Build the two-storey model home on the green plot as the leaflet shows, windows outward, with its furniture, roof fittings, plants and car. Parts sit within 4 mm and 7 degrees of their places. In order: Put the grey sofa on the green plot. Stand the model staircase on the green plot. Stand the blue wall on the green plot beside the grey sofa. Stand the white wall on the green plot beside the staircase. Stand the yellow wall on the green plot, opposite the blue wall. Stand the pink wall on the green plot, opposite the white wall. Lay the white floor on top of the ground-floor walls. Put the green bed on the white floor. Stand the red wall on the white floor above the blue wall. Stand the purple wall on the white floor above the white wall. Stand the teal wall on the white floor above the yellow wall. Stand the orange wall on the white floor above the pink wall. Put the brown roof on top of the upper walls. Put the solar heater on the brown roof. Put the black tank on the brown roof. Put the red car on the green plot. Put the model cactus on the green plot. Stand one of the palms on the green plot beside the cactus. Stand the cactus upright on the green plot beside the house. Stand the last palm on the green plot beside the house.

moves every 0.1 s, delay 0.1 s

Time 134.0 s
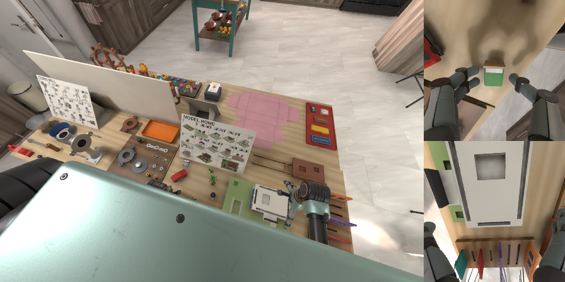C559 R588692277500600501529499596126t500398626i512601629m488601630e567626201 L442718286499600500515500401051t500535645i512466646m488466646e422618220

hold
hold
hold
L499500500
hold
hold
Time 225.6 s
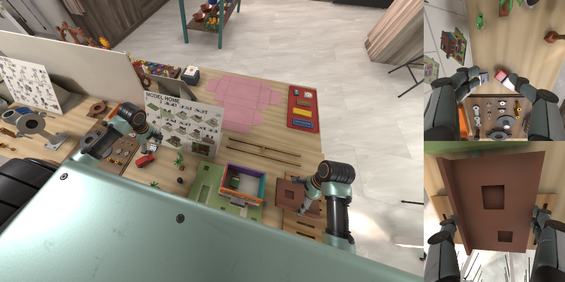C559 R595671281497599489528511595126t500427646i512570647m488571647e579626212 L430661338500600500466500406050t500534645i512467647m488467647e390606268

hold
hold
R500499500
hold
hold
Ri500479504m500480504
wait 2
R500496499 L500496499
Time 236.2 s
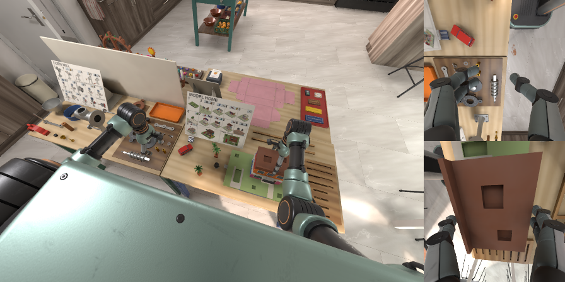C559 R581677327496599489529512595126t500423645i512572647m488572647e563619257 L430661337500600500466500406054t500536646i512466647m488465647e390606268

Rt500491494i500512493m500512493 L511498513501519500500
L512498514502521500500
L511499511502518500500
Rt500499499i500503498m500503498 L507499506501512500500
R500497498 L504499503501506500500
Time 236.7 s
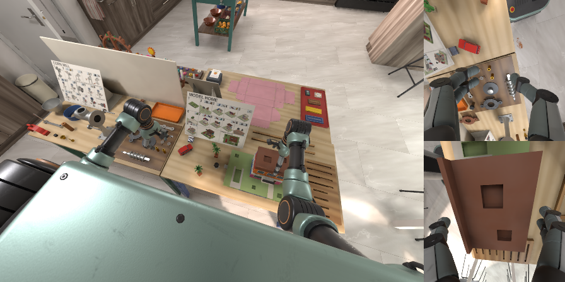C559 R581677327496599488529512595126t500414639i512583641m488583641e562619257 L435661343500600502438502422054t500536646i512466647m488465647e399613271

R500494498
R500487498
R502479498501500500500m500501500 L500498498500500500500
R507472495505499499500
R512470491508497498500
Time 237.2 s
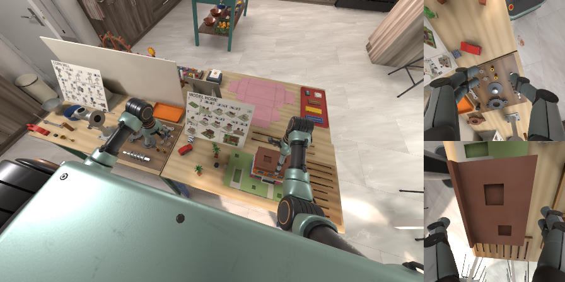C559 R581671326496599489529511595126t500414639i512584640m488585640e562619257 L436661345501600503434502425054t500536646i512466647m488465647e401614272

R513476491508497498500
R511482493506498498500
R506491496
hold
R500499500500500500500 L500500500
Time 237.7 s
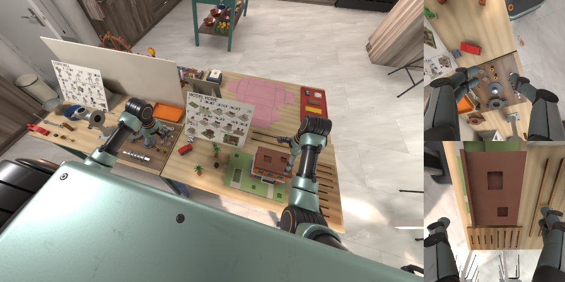C559 R587661324500600501525499597126t500414639i512584640m488585640e564623251 L435661345501600503434502425054t500536646i512466647m488465647e401614272

hold
B501500500
B509496500
R501500498 B522490500
B535485499
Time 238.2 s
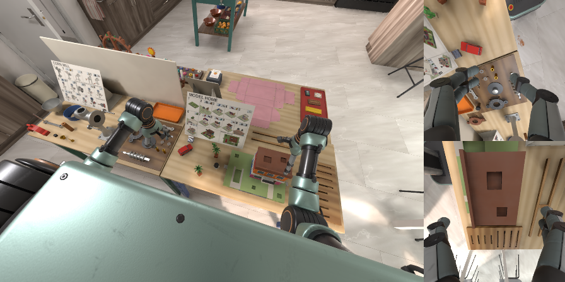C559 R587660324500600501525499597126t500414639i512584640m488585640e565623252 L436661345501600503434503425054t500536646i512466647m488465647e402614273

B539483499
B533485499
B519491500
hold
hold
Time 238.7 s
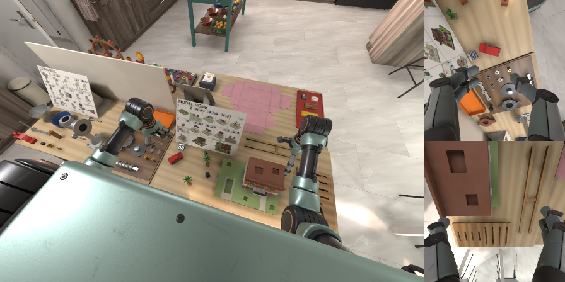C560 R585662322499600500525501597126t500414639i512584640m488585640e561622246 L434662343500600501434501425054t500536646i512466647m488465647e397613268

hold
hold
hold
hold
hold
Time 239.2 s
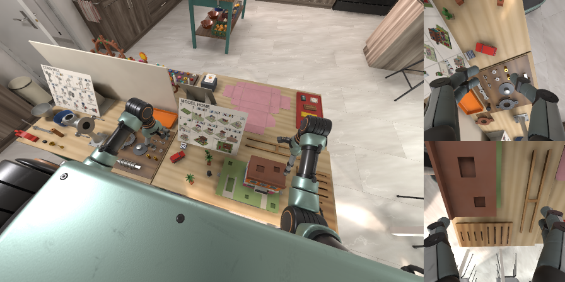C559 R587660325500600501525499597126t500414639i512584640m488585640e566622252 L436661346501600503434503425054t500536646i512466647m488465647e402614274

R499498497
hold
R498497496 L498498496
L502505502500504500500
L508514508501510500500
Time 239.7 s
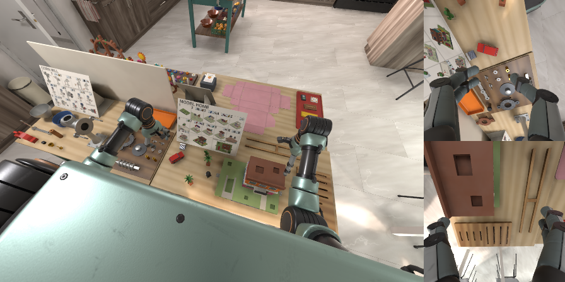C559 R587660324500600501525499597126t500414639i512584640m488585640e565623251 L436661345501600503434502425054t500536646i512466647m488465647e401614272

L512526514502518500500
L513539518502526501500
L514547520503532501500
L515549520504535501500
L515548521504535502500
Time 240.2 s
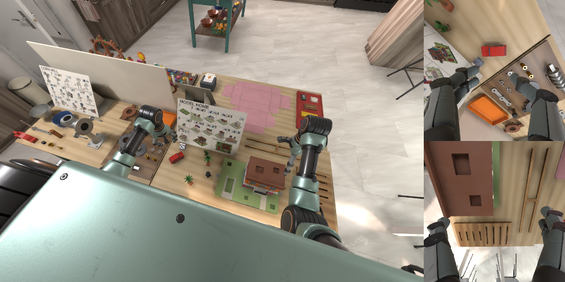C559 R587661324500600501525499597126t500414639i512584640m488585640e564622250 L441678352502600504410504456054t500536646i512466647m488465647e416621273

L515548523505535502500
L514543522504531502500
L512538518504527502500
L509528514503520501500
L505518509502514501500
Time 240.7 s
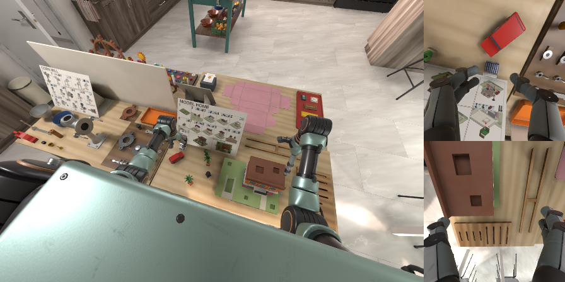C559 R587661324500600501525499597126t500414639i512584640m488585640e564622250 L448703364503600509401502515054t500536646i512466647m488465647e433622284

L502509506502509501500
L501503502
L501500501501501500500
hold
L500499500
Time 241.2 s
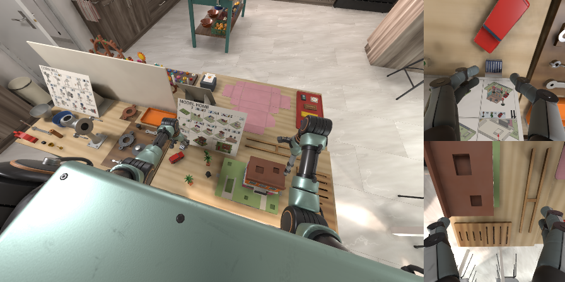C559 R587660324500600501525499597126t500414639i512584640m488585640e564622250 L450709367503599510404500529054t500536646i512466647m488465647e437621288

hold
hold
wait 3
L501498499
hold
hold
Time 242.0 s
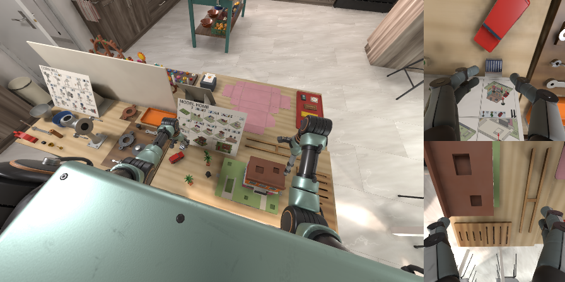C559 R587660324500600501525499597126t500414639i512584640m488585640e564622250 L450709368504599511404500529054t500536646i512466647m488465647e437621289

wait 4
L500506500
L501514501
L502519502
L501519501
L500514500
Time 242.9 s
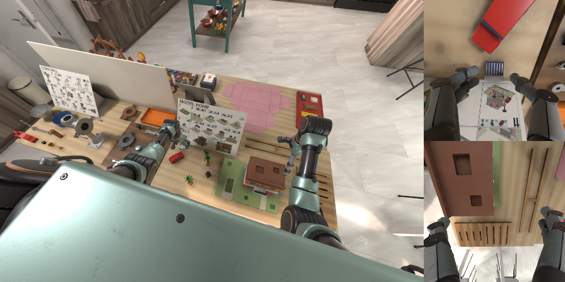C559 R587660324500600501525499597126t500414639i512584640m488585640e564622251 L451715369504599510404500529054t500536646i512466647m488465647e440619293

L500509499
L500505499
L500502499
L500500499500499500500
hold
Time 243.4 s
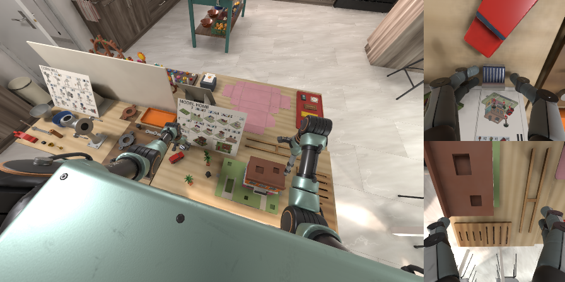C559 R587660324500600501525499597126t500414639i512584640m488585640e564622250 L450720369504599510404500529054t500536646i512466647m488465647e442616298

hold
L500499498
hold
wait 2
Lt500494500i500505500m500505500
hold
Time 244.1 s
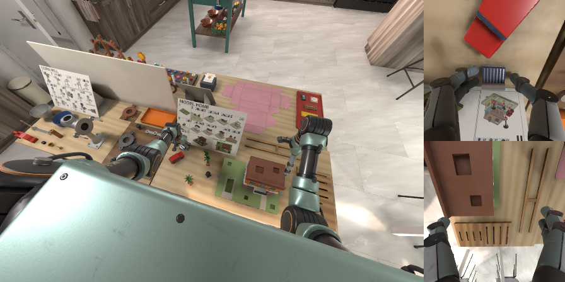C559 R587660324500600501525499597126t500414639i512584640m488585640e564622250 L450720369503599510404500529054t500536646i512466647m488465647e442615299

Li500505500m500505500
Lt500494500i500505500m500506500
Lt500494500i500505500m500505500
Lt500494500i500505500m500506500
Lt500494500i500505500m500506500
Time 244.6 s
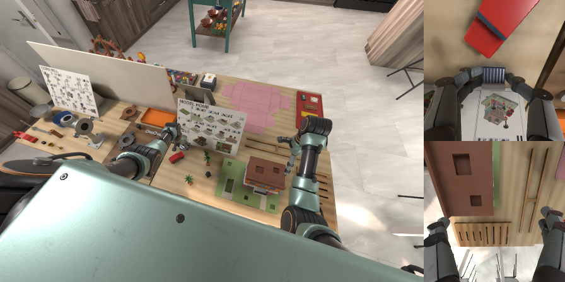C559 R587660324500600501525499597126t500414639i512584640m488585640e564622250 L450720369503599510404500529037t500527646i512473647m488473647e442615298

Lt500499500i500501500m500502500
Lt500491497i500506498m500506498
L501498499t500483493i500512496m500512496
L501493498t500476490i500517494m500517494
L501483495t500478491
L501475489i500517495m500518495
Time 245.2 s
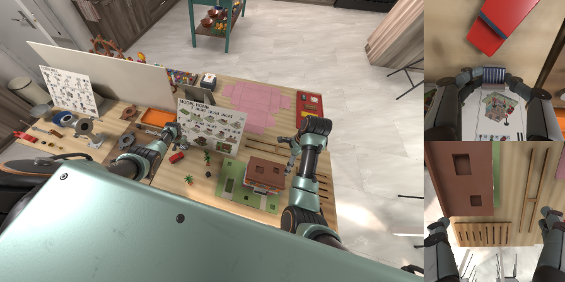C559 R587661324500600501525499597126t500414639i512584640m488585640e564622250 L451719368503599510404500529032t500524645i512475646m488475647e442616297

L503470484
L504467482
L505463481
L507456477500500501500
L508452474
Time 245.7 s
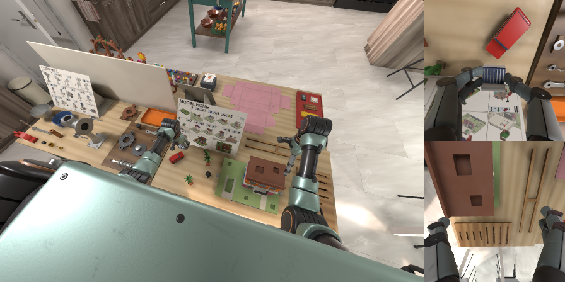C559 R587660324500600501525499597126t500414639i512584640m488585640e564622251 L453701360503599511404500529032t500524645i512475646m488475647e435624280

L510448471
L510451472
L509458475
L507467480
L505476486
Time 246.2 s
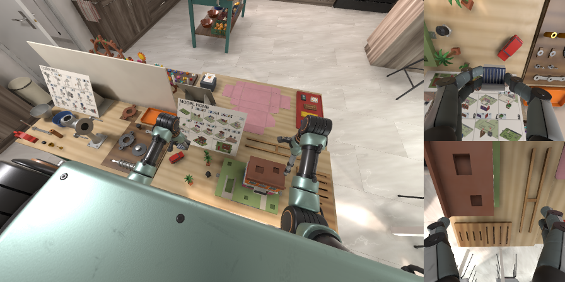C559 R587660324500600501525499597126t500414639i512584640m488585640e564622251 L458676347503599511404499529032t500524645i512475646m488475647e431627266

L503484491
L501493496
L500498498
hold
hold
B501498500
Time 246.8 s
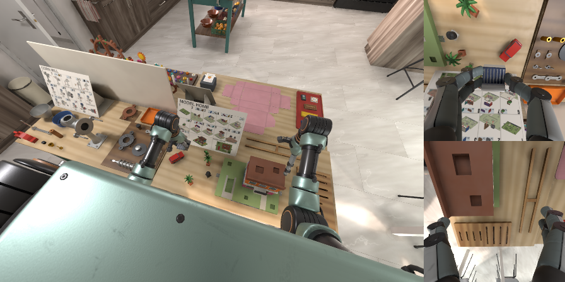C559 R587661324500600501525499597126t500414639i512584640m488585640e564622251 L459671343503599511404499529032t500524645i512475646m488475647e431627264

B501492500
B500483500
B500473500
B501464500
B501455500
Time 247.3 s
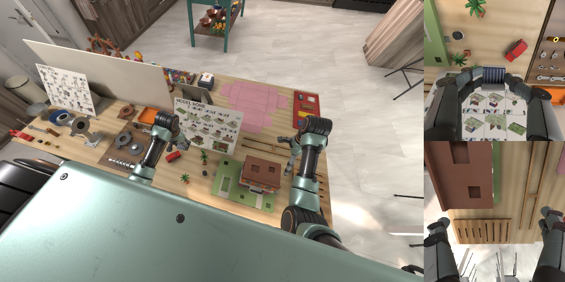C559 R588660324500600501525499597126t500414639i512584640m488585640e565622250 L460671343503599510404500529032t500524645i512475646m488475647e432627264

B501448500
B501443500
B501438500
B501436500
B502432500
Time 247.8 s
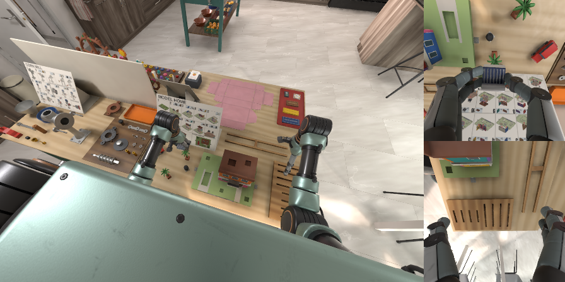C559 R587661324500600501525499597126t500414639i512584640m488585640e561622252 L459671343503599511404500529032t500524645i512475646m488475647e428627265

B502432500
B501432500
B501434501
B501437501
B501443500
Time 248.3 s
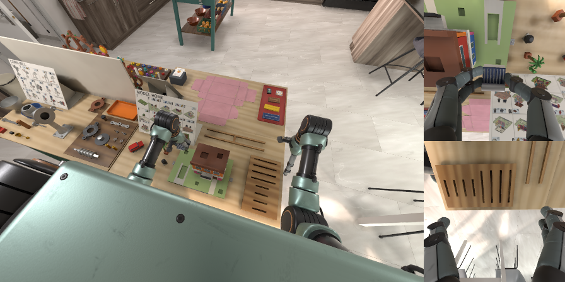C559 R586661324500600501525499597126t500414639i512584640m488585640e560622252 L459671343502599511404499529032t500524645i512475646m488475647e427627265

B501449500
B501455500
B501464500
B501472500
B500480500
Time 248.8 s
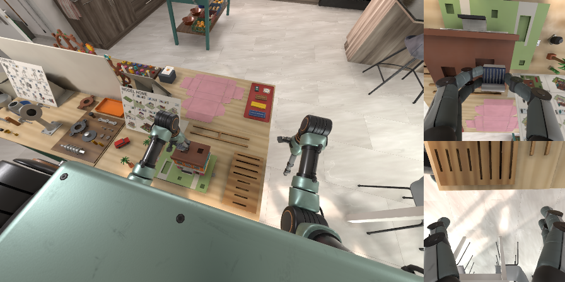C559 R586661324499600501525499597126t500414639i512584640m488585640e561622251 L459671344502599511404499529032t500524645i512475646m488475647e428627265

B500490500
hold
hold
hold
hold
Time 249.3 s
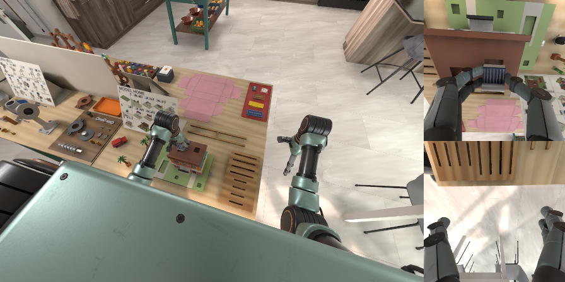C559 R587660324500600501525499597126t500414639i512584640m488585640e564622251 L459671343503599511404499529032t500524645i512475646m488475647e431627264

hold
hold
L501499496t500479493m500518494
L500500495
L500501496
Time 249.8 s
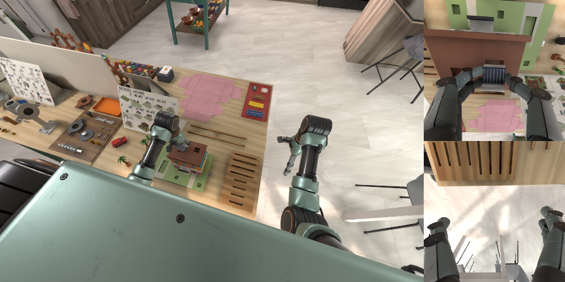C559 R587661324500600501525499597126t500414639i512584640m488585640e564622251 L459671343502599511404499529032t500524645i512475646m488475647e431627264

R499499499 L500502498
hold
hold
hold
hold
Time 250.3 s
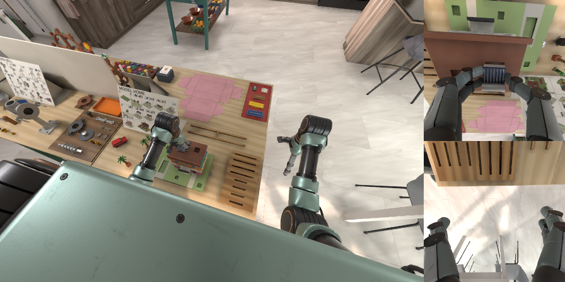C559 R587661324500600501525499597126t500414639i512584640m488585640e564622251 L459672342503599511404499529032t500524645i512475646m488475647e431628263

L499499500
hold
hold
hold
L500501499501500499500
L499502500502500499500
